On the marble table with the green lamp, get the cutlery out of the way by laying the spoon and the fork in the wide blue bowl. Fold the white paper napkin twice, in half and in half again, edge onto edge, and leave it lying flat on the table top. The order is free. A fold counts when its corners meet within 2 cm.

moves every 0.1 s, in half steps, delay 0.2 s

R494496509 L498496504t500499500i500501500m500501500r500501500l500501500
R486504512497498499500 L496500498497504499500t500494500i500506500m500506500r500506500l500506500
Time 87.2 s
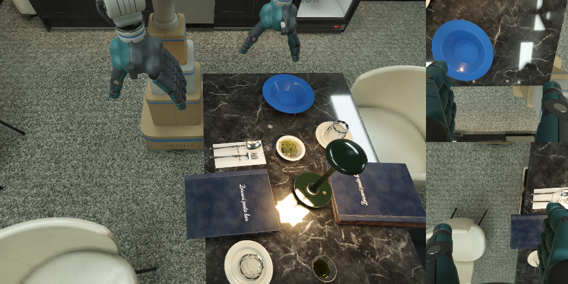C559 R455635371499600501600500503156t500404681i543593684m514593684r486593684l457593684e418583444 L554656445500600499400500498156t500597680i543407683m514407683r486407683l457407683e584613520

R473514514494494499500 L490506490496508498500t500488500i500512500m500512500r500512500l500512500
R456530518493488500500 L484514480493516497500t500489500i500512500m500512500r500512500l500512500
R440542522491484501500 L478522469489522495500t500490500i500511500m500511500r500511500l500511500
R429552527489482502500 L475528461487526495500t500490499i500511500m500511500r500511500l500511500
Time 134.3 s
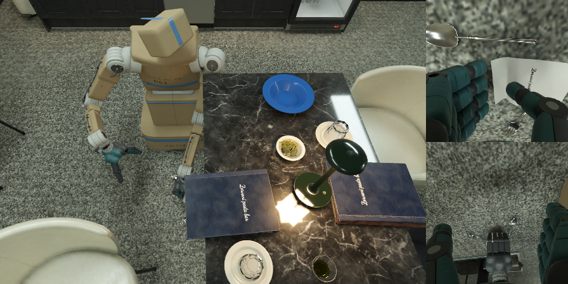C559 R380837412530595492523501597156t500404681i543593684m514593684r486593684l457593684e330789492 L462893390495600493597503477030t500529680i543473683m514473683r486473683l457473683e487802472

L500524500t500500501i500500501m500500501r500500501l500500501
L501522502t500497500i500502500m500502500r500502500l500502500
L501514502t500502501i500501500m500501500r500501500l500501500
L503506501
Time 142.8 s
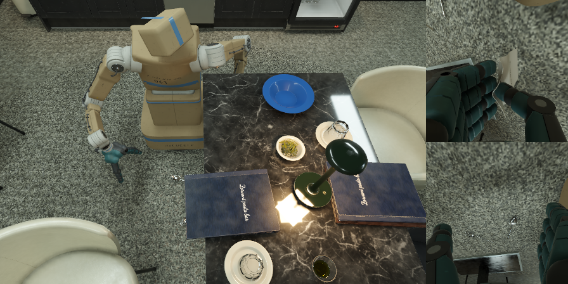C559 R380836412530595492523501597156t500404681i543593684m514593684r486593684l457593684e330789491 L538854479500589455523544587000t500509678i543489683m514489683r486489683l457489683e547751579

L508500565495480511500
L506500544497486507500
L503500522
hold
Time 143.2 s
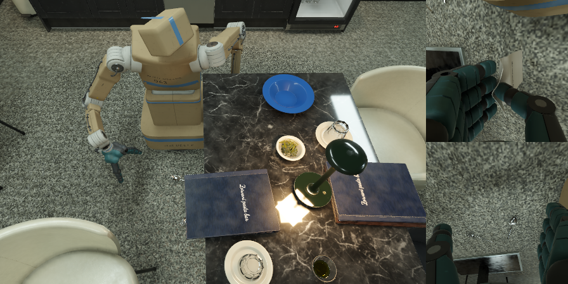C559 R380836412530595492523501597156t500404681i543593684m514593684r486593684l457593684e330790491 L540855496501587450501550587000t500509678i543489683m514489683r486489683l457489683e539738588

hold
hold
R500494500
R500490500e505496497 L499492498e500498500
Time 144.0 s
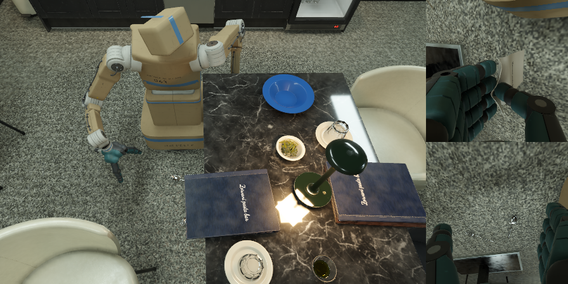C559 R380835411530595492523501597156t500404681i543593684m514593684r486593684l457593684e330788491 L540853499501586450498550586000t500509678i543489683m514489683r486489683l457489683e537736589

R500458500e514470503 L500458500e501474509
R498452501498500501500e514466503 L500452500e502470510
R498444501e512462499 L499448498e504466512
R500446500e510462498 L500448500e505466511
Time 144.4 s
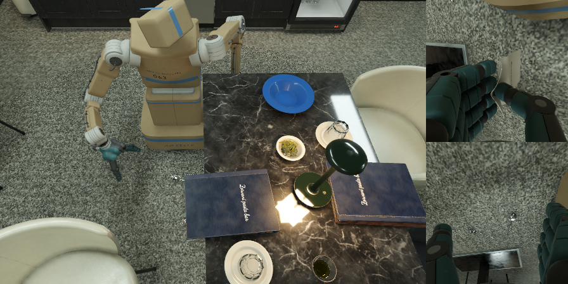C559 R380827411530595492523501597156t500404681i543593684m514593684r486593684l457593684e332782491 L540846498501586450498550586000t500509678i543489683m514489683r486489683l457489683e538731591

R500450500e513464498 L501452502e502468510
R500452500e514464500 L500454500497500499500e501470512
R498458501e516466501 L500458500e498476508
R499460503e514466503 L500460500500500500500e501476509
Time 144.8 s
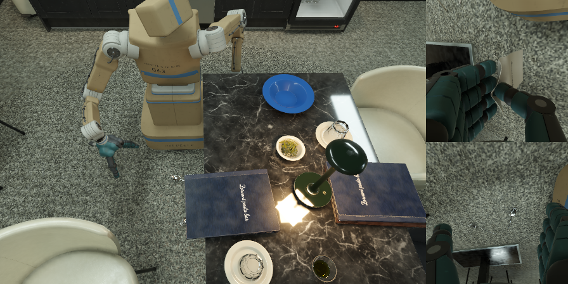C559 R380816411530595491523502597156t500404681i543593684m514593684r486593684l457593684e334774492 L540835498501586450498550586000t500509678i543489683m514489683r486489683l457489683e539723594

R501456502e513464501 L500458500e503474508
R500456500e514464500 L500458500e501474509
R500456500e513462501 L501458502e501472509
R500458500e513462501 L501458502e500474507
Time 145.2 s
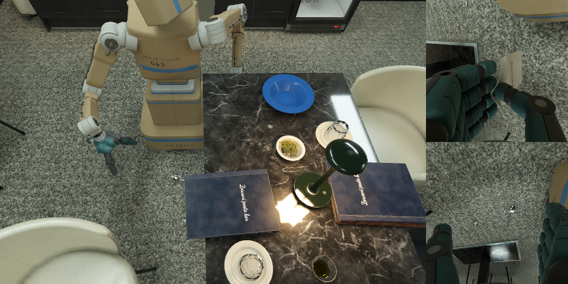C559 R380807411530595492523501597156t500404681i543593684m514593684r486593684l457593684e337766492 L540827498501586449498551586000t500509678i543489683m514489683r486489683l457489683e538717596

R500456500e513462501 L500456500e501472509
R498456501e511462502 L500456500e500472507
R498456501e511462502 L500458500e498472508
R501454502e510460500 L498456501e500470507
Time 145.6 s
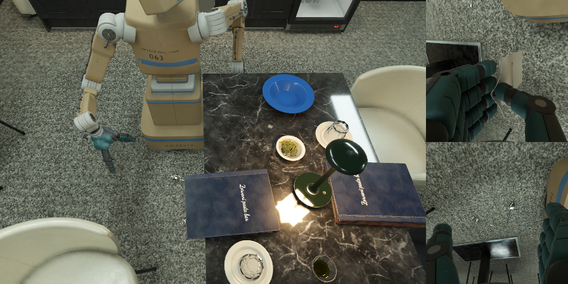C559 R380798411530595492523501597156t500404681i543593684m514593684r486593684l457593684e339757493 L540818498501586449498551586000t500509678i543489683m514489683r486489683l457489683e538710598

R501456502e510462500 L499456503e500470507
R500458500e510462500 L501458502e502472506
R498458501e510462500 L500458500e501474504
R499458503e510460500 L500458500e499474506
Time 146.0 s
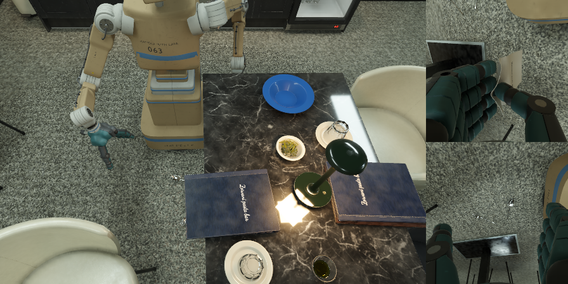C559 R380789411530595492523501597156t500404681i543593684m514593684r486593684l457593684e341749493 L540808498501586449498551586000t500509678i543489683m514489683r486489683l457489683e538703600

R501458502e511460502 L498458501e499474506
R501456502e510460500 L499458503e501470504
R498456501e507460500 L501458502e501470504
R498458501e507460500 L501458502e501472504
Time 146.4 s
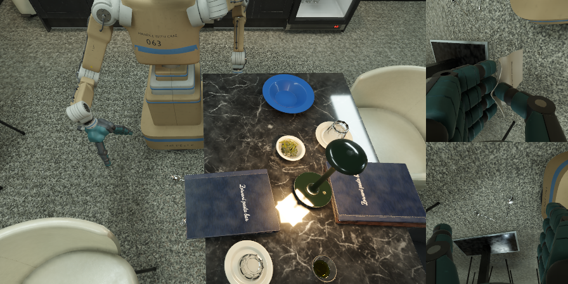C559 R380780411530595492523501597156t500404681i543593684m514593684r486593684l457593684e343740493 L540800498501586449498551586000t500509678i543489683m514489683r486489683l457489683e538697601

R501462502e510460500 L499460503e498474504
R501458502e510460500 L498458501e498472504
R498454501e507458500 L500456500e501470504
R498454501e506458498 L500456500e502468503
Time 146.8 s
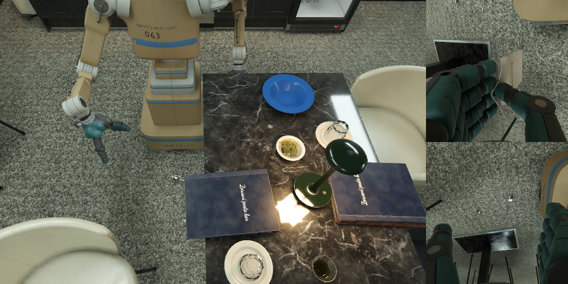C559 R380772411530595492523501597156t500404681i543593684m514593684r486593684l457593684e345731494 L540791498501586449498551586000t500509678i543489683m514489683r486489683l457489683e538690602

R499458503e507460500 L499456503e502468503
R499460503e507460500 L499458503e499470503
R500460500e507460500 L499460503e499472503
R500460500e508460497 L500462500e498472501
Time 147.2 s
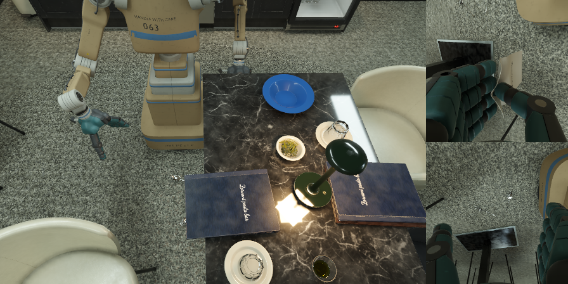C559 R380763411529595492523501597156t500404681i543593684m514593684r486593684l457593684e346723494 L540782498501586449498551586000t500509678i543489683m514489683r486489683l457489683e538683604

R501460502e507460500 L500460500e498472501
R499458503e507458500 L500458500e501468502
R499456503e506458498 L499456503e501466502
R499458503502500499500e506458498 L499456503502500499500e501466502
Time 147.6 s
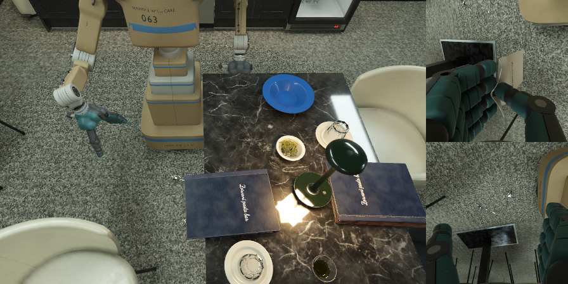C559 R380755411530595492523501597156t500404681i543593684m514593684r486593684l457593684e348714495 L540774498501586449498551586000t500509678i543489683m514489683r486489683l457489683e538676604

R499460503e506458498 L499460503e498470501
R498464501e507460500 L500464500e496472501
R498470501e509462503 L499470503e493476500
R499476503e508472502 L499476503e494482499
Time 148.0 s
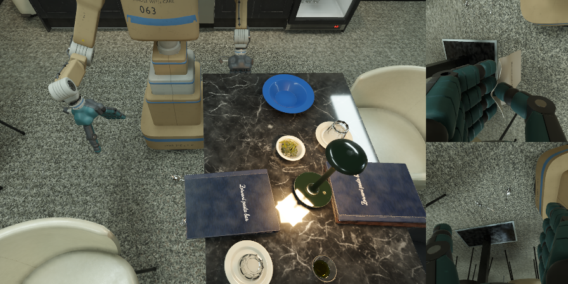C559 R380746411530595493523500597156t500404681i543593684m514593684r486593684l457593684e348705495 L540765499502586450498550586000t500509678i543489683m514489683r486489683l457489683e537669605

R501484502e506484501 L499484503e499488498
R501492502e503494498 Le503494498
Re502498499
R498494501
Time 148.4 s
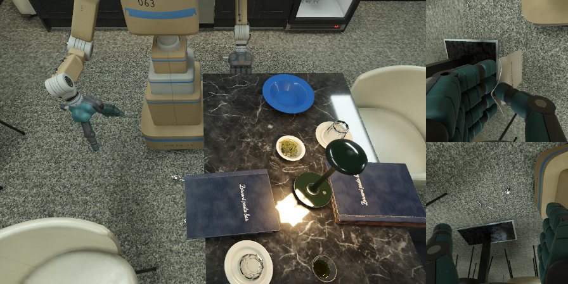C559 R380742412530595493523500597156t500404681i543593684m514593684r486593684l457593684e350699495 L540760499502586450498550586000t500509678i543489683m514489683r486489683l457489683e536664605

hold
hold
hold
hold
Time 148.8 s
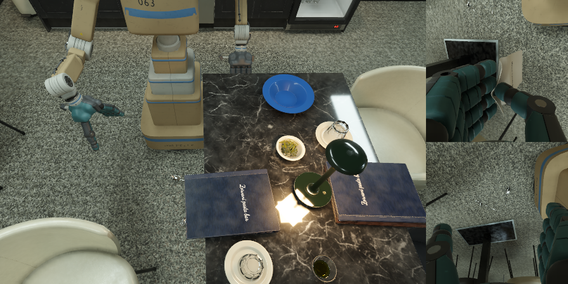C559 R380742411530595493523500597156t500404681i543593684m514593684r486593684l457593684e350698495 L540760499502586450498550586000t500509678i543489683m514489683r486489683l457489683e536664605

R501494502 L500494500
R500488500e503492498 L500488500e506492498
R500480500e503482498 L498480501e504486499
R498472501e503474498 L498474501e500480500
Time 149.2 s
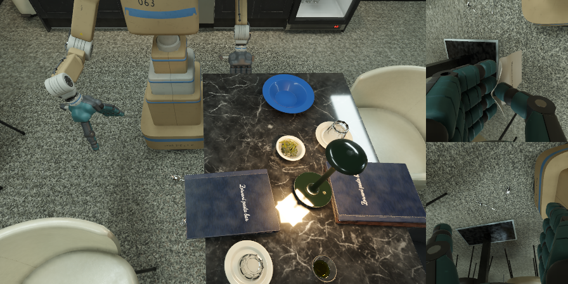C559 R380741412530595493523500597156t500404681i543593684m514593684r486593684l457593684e350698495 L540760499502586450498550586000t500509678i543489683m514489683r486489683l457489683e536664605

R499466503e504468499 L498468501e500474500
R499458503e504462499 L501460502e503468501
R501452502e503458498 L501452502e506462501
R500446500e502456496 L500446500e510456500
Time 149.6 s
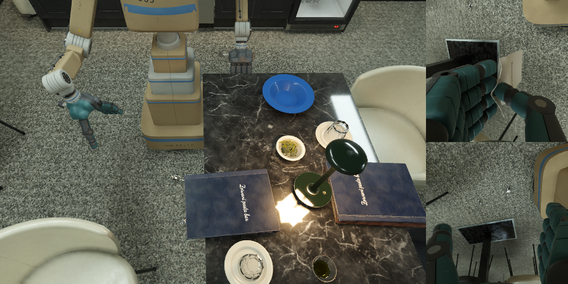C559 R380736411530595492523500597156t500404681i543593684m514593684r486593684l457593684e350693495 L540755499501586450498550586000t500509678i543489683m514489683r486489683l457489683e536660606

R498450501e502456496 L500450500e507460500
R498456501e504458499 L498456501e500464500
R499460503e504460499 L498460501e497466499
R499458503e504460499 L498458501e500466500
